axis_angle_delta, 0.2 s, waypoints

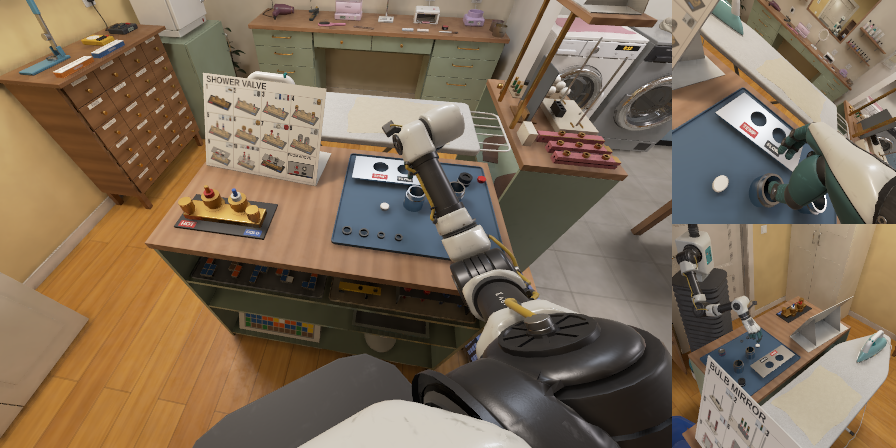R 531 -485 147, 0 0 -100, 86 -52 0, 40, tips 15 19 124, 23 74 125, 6 74 125, -10 40 66, -22 39 59. Base. Head -25 50. Camera 66 -37 643, 57 -27 -77, -42 -91 0

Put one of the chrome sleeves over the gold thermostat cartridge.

position: -0.3 -0.3 0.0; rotation: 0.12 0.14 0.98 0.2; gripper: 4.1; thumb: 0.0 -0.1 0.0; index: 0.0 0.1 0.0; middle: 0.0 0.2 0.0; ring: 0.0 0.0 -0.1; little: 0.0 0.0 0.0
base: 0.0 0.0 0.0
head: 0.1 0.0
